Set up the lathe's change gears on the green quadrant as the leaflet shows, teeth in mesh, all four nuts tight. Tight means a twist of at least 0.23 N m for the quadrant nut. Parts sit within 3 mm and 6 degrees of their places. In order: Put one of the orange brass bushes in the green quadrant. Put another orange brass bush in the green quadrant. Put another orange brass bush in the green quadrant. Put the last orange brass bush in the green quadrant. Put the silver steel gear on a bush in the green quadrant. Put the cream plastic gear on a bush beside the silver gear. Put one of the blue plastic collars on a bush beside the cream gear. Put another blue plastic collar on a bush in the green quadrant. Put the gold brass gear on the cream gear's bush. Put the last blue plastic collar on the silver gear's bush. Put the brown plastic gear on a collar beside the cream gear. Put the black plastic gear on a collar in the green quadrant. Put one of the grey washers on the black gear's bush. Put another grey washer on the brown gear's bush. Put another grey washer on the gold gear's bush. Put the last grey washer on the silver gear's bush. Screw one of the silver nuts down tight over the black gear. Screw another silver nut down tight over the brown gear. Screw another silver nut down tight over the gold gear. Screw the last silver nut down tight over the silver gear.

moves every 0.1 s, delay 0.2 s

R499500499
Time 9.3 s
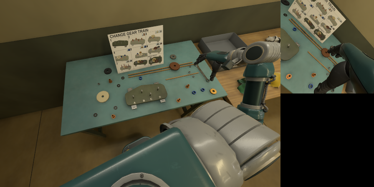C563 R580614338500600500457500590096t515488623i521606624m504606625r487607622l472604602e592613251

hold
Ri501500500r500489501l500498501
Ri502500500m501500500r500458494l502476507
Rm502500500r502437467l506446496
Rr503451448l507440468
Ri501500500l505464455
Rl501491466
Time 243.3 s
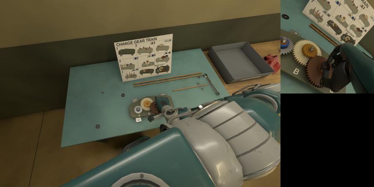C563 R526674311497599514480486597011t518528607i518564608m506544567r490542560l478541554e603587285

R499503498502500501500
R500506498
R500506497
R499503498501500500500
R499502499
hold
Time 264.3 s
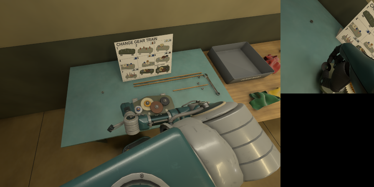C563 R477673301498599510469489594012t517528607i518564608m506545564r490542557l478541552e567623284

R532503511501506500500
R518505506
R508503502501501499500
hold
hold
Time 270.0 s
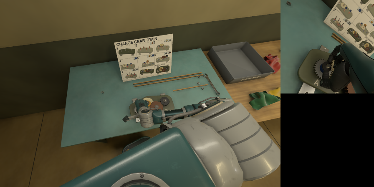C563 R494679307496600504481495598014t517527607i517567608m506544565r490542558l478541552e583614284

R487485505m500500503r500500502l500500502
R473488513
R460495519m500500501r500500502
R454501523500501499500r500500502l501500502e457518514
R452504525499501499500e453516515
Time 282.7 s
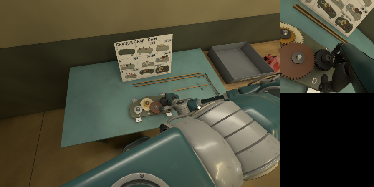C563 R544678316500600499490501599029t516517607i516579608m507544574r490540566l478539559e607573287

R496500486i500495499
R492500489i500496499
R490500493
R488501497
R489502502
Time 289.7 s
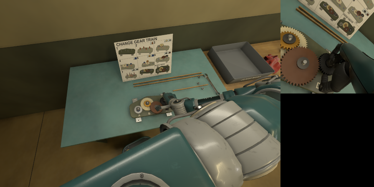C563 R540678317500600500489500599028t516517607i516577608m507544574r490540566l478539559e606577286

hold
R500500498i500498500
R503500497
R507501495i500497500
R510501493
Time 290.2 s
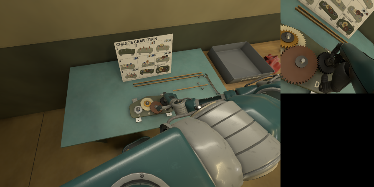C563 R541678317500600500489500599029t516517607i516579608m507544574r490540566l478539559e607576286

R509501490i500496499
R504501487i500495499
R500500484
R495500483
R490499486i500497500
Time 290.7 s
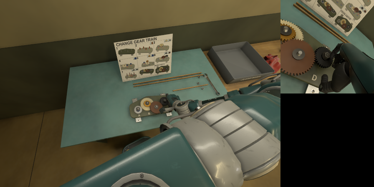C563 R545678314500600500490500599028t516517607i516577607m507544574r490540566l478539559e607573286

R486499492
R483500498i500499500
R485502506
R489502513i499502501
R493502516i499503501
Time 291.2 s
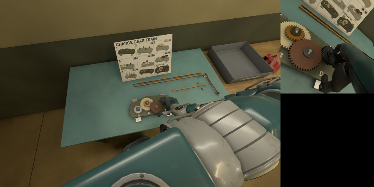C563 R540677310500600500490500599026t516517607i517573607m507544574r490540566l478539559e607577285

R498501517i499504502
R504500514i499505502
R511499507i499504501
R513499500i499503500
R513499496i499500500
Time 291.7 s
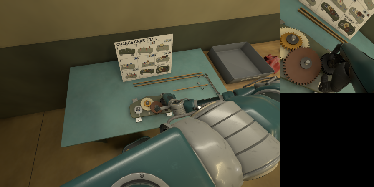C563 R539678317500600500489500599028t516517607i516577608m507544574r490540566l478539559e607578286

R510499494
R507500492i500497499
R503500488i500496499
R501500485i500496499
R496500485i500496499
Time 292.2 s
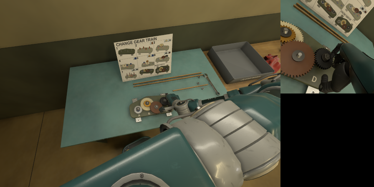C563 R544678315500600500490500599029t516517607i516579608m507544574r490540566l478539559e607573286

R491500487
R487500492i500498500
R486501499
R486501507
R489502515
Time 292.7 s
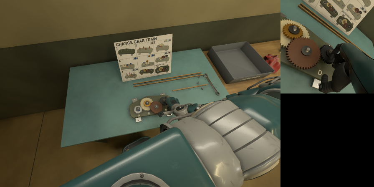C563 R542677310500600500490500599027t516517607i516574607m507544574r490540566l478539559e608575285

R494501517i499502501
R499501517i499504501
R505500512i499504501
R511500506i499504501
R514500500i499503501
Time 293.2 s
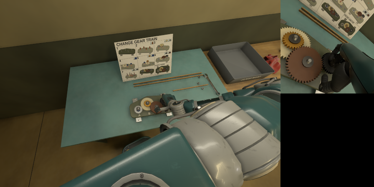C563 R538678316500600500489500599027t516517607i516574607m507544574r490540566l478539559e607579285

R515501496
R512501493
R509501490i499496499
R504501488i500496499
R501501486
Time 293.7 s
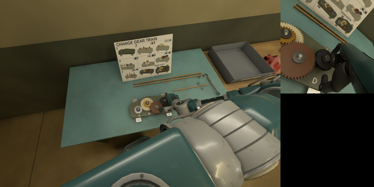C563 R544678316500600500489500599029t516517607i516580608m507544574r490540566l478539559e607574286

R496501485i500496499
R491500488i500497500
R487500492
R483500498
R483501506e495510503
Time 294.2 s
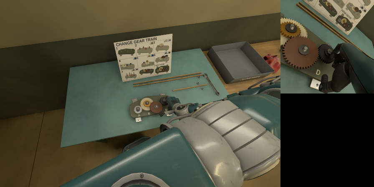C563 R543678310500600500490500600027t516517607i516575607m507544574r490540566l478539559e608575285

R487502514i499502501
R493501518i499502501
R499500519i499502501
R506499514
R511499505i499502500
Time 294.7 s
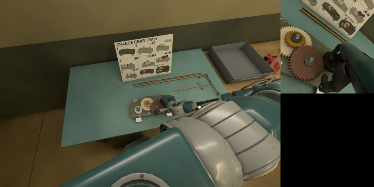C563 R538678315500600500490500599027t516517607i516575608m507544574r490540566l478539559e606579286

R510499498
hold
hold
Ri500498499
hold
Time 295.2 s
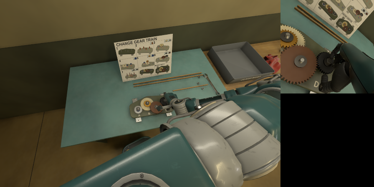C563 R541678317500600500490500599029t516517607i516579608m507544574r490540566l478539559e607576287

R500499502t501506499i499500500
R500497507i500500501
R499496511
R498496510501501501500t500501500
R498498506
R499502502500501500500
R499504500t499498500i500498499r500500499
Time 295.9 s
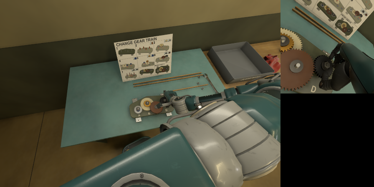C563 R541677321500600500490500599023t517523606i516579609m507544574r490540566l478539559e607575287

R499504499500501500500t500498500r500501500
R499503499t500501500i501493499
Ri501489500
Ri501495500
Ri500495500
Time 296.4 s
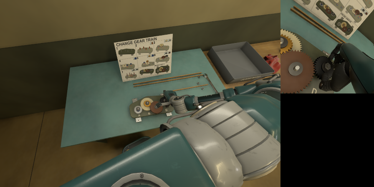C563 R541678322499600500491500600024t516521606i516577608m507544574r490540566l478539559e606577287

Ri500498500r500499500
Rt500503500
Rt501504500i500499500
Rt500502499i500497499
R499499499500501500500t501501500i501497500
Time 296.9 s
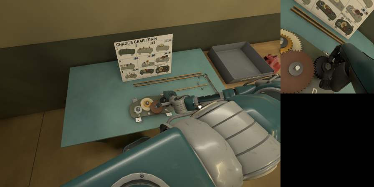C563 R541679322499600500491500600017t517524606i517567608m507544574r490540566l478539559e606577287

R499498499500502500500t501503500i501495500
Rt500504500i500495500
Rt500504500i500500499
Rt500503500i500501499
Rt500502499i501495498
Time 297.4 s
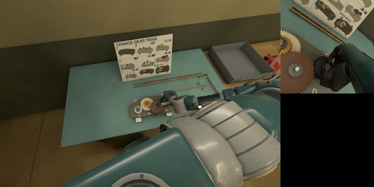C563 R541678322499600500493500600010t518529606i518563609m507544574r490540566l478539559e606577287

R500500498500506499500t502513494i503484493m500500498r500501498l501500498
R500500499500513499500t503522487i505477485m500500497r500500497
R499499499500518500500t504527482i506475481m500500497r500500497l501500497
R499500498501519500500m500500497r500500497
R499500498501519500500t505528481i506473480m500500497r500500497l500500498
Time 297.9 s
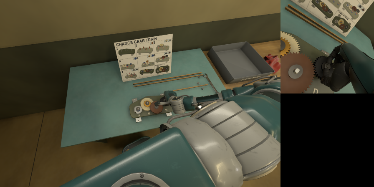C563 R541678322500600500502500600005t517532606i519560607m507544572r490540564l479539558e606579287

R500500499500519500500m500500497r500500497l500500498
R500501499500520500500i507472478m500500497r500500497l500501498
R500501499500520500500
R500501499500520499500t506527480m500500497r500501497l500501498e492516500
R500501499500519499500
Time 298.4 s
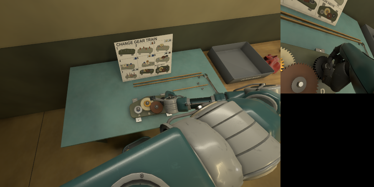C563 R541678321499600500536500593004t516534607i518561608m507544567r491540560l479540554e603588285

R500501499500519500500
R500501499500520500500m500501498r499501499l500501499
R500501498500520500500
R500501498500520500500
R500501498500519500500t508527479r500501499l500500499
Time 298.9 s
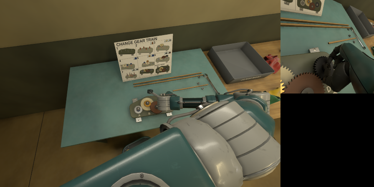C563 R541678321499600500563500578003t514534607i518561608m507544564r491541557l478541552e598597283

R500500498500519499500
R500500498500516499500
R500500498500512500500
R500500498500508500500
R500501498500507500500
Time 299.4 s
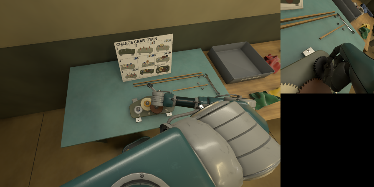C563 R541678321500600500586500551004t514534606i518561608m507545563r490542556l478542551e593605281

R500501498500507500500
R500499498500498500500
hold
hold
hold
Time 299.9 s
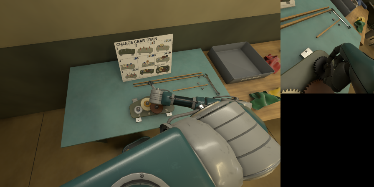C563 R541678321500600500590500544004t513534607i518561608m507545563r490542556l478542551e591607281

Rt510527479i507472478r500501500
R500499499500503500500
R500499498500509500500
R501499498500514500500
R500499498500516500500
R500499498501514500500
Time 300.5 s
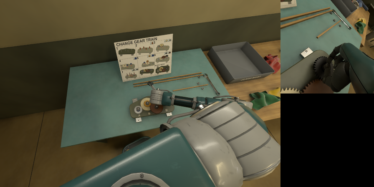C563 R541678321500600500591500542004t514534607i518561608m507545563r490543556l478542551e591607281

hold
hold
R500499498500500500500
hold
hold
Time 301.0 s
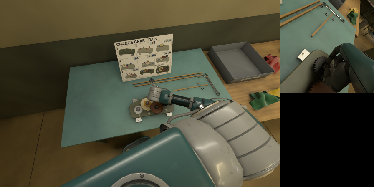C563 R541678321500600501596500527004t514534607i518561608m507545563r490543556l478542551e588611279

hold
Rt510527481i505474481
Rt505513493i502487493
R500500498500503500500t500499500i499500500
Ri500501500
Rt500498500i500502500
Rt500498500i500503500
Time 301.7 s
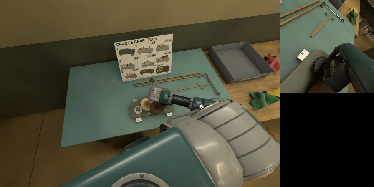C563 R541678321500600500597500526005t514533607i518561608m507545563r490543556l478542551e588611279

Rt499496500i499504500
hold
Rt501497500m500499503r500499502l500499501
Rt502499500m500499507r500500504l501497503
Rt503500500m500498507r500499503l501498505
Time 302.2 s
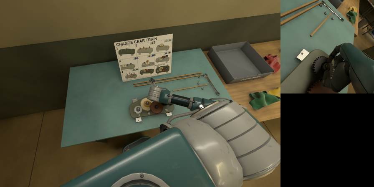C563 R541678321500600500597500525012t514528607i518566608m507545563r490543556l478542551e588611279

Ri500499499m500500506r500498506
R500498499m500500504r500498505l500500502
R500494499m500500503r500499505l500500502
R500489499r500500502
R500484499r500500502l500500502
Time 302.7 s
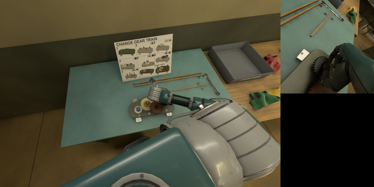C563 R541677321500600500597500525011t517528607i518565607m507543573r490540564l478539556e588611279

R500481499
R500485499l501500502
hold
R499498499m500501501
hold
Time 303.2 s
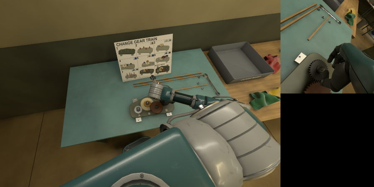C563 R541670321500600500597500525011t517528607i518565607m507543574r490540566l479539559e590609280

hold
R499500499
B500499499
B501496492
B503490482
B505483469
B506476457
B507470447
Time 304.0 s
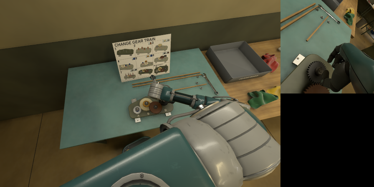C563 R541670322500600500597500525011t517528607i518565607m507544574r490540566l479539559e590609281

B508466438
B509462431
B509459425
B509456422
B509455419
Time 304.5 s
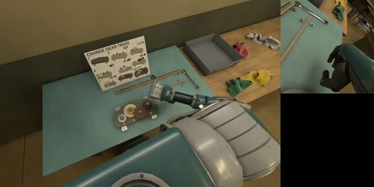C563 R542670321500600500597500525011t517528607i518565607m507544574r490540566l479539559e590609280

B509455419
B509456420
B509458424
B509461430
B508465437
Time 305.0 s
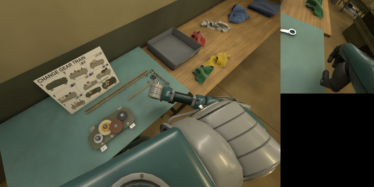C563 R541670321500600500597500525011t517528607i518565607m507544574r490540566l479539559e589609280

B507470445
B506476455
B505482466
B503488477
B502494489
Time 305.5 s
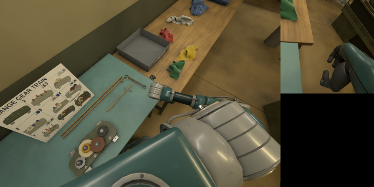C563 R541670321500600500597500525011t517528607i518565607m507544574r490540566l479539559e589609280

hold
hold
hold
hold
hold
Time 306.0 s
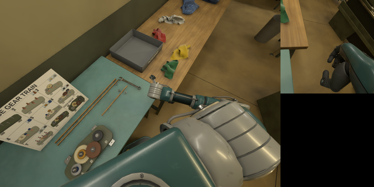C563 R541670321500600500597500525011t517528607i518565607m507544574r490540566l479539559e589609280

hold
hold
hold
R486501504t501499499i500502500
R473503511500499500500e480506523
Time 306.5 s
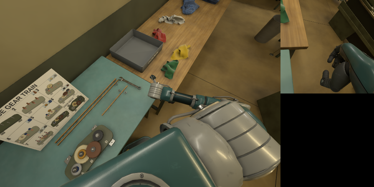C563 R541670321500600500597500525011t517528607i518565607m507544574r490540566l479539559e589609280

R460505517500496500500t500499500i500501500e472503538
R455506522500493500500e467503538
R451507523500491500500e462509528
R451506522500489500500e461511521
R452506520500488500500e462510517
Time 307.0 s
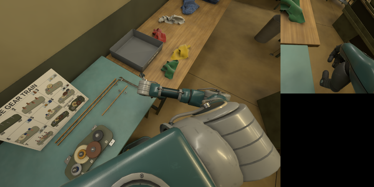C563 R527672328500600500595500530013t517527606i518567607m507544575r490540566l479539559e578612292

R452506520500487500500e463507516
R451506521501486501500e462504516
R450506522501486501500
R451507522500485500500
R451508521500485500500
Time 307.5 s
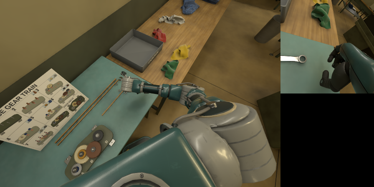C563 R502676340500600500587500550013t517527606i518567607m507544575r490540566l479539559e557616302

R451507522501486500500
R450506522501486501500
R450505523500487501500e457491510
R451506522500488501500e455489509
R452508521501490500500
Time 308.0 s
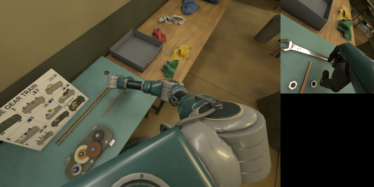C563 R476680352501600500571500571013t517527606i518567607m507544575r490540566l479539559e535616308

R456512518501491500500
R469517513500494501500
R484521507500497501500
R495515502
hold
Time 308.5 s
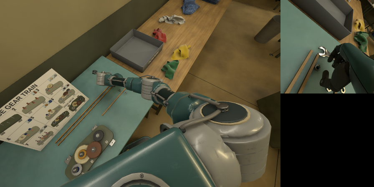C563 R453687363501600499557500582013t517527606i518567607m507544575r490540566l479539559e512611309

hold
hold
hold
hold
R498502499501499500500
R495507499501496500500
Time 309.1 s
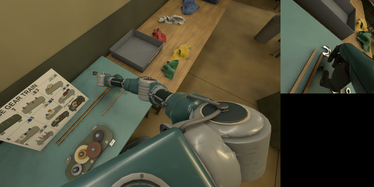C563 R452690363500600500557500582013t517527606i518567607m507544575r490540566l479539559e508611307

R494509499500496500500
R497509499
R498506499500499500500
R500503498
hold
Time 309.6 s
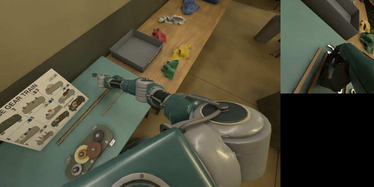C563 R450693364500600500553500585013t517527606i517567607m507544575r490540566l479539559e505611306

R500501499
hold
Ri499501501
hold
Rt500505500i500496501
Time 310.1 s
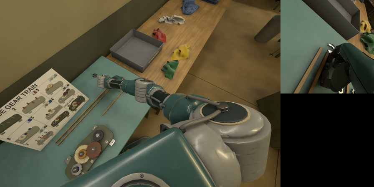C563 R450694364500600500553500585013t517527606i517567607m507544575r490540566l479539559e504611306

hold
R500500498i501496501
Ri501495500
hold
Rt501498500i499500500
Rt501501499i500499499m500500498r500500498l500500499
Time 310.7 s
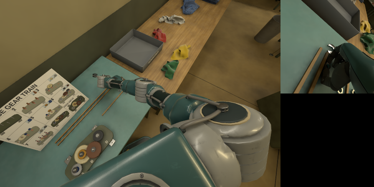C563 R450694364500600500553500585006t517532607i518561608m507544575r490540566l479539559e504611305

Rt501503498i501497498m500500497r500500497l500500497
Rm500500497r500500497
Rt500504499i500496499m500500497r500500497l501500497
Rm500500497r500500497
R500497498i500496499m500500497r500500497l501501498
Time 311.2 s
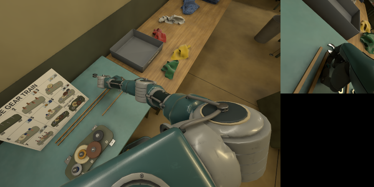C563 R450694364500600500553500585005t518532605i519561607m507544572r490540564l479539557e504611305

R500493498i501495499m500500497r500500497l500500498
R500486499m500500497r500500497l500500498
R499480500
R498472499t500504498i501495498m500500497r500501498l500501498
R499463499
